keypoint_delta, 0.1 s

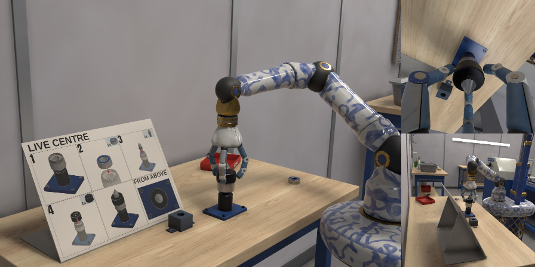R 82 466 1385, 0 100 0, 72 0 -69, 62, tips 0 -38 146, 34 21 147, -33 20 147. Base. Camera 1445, 0 24 97, 100 -2 0

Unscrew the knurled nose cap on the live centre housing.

R501499501530501524469501475t500498500i500500500m500500500 B500500500
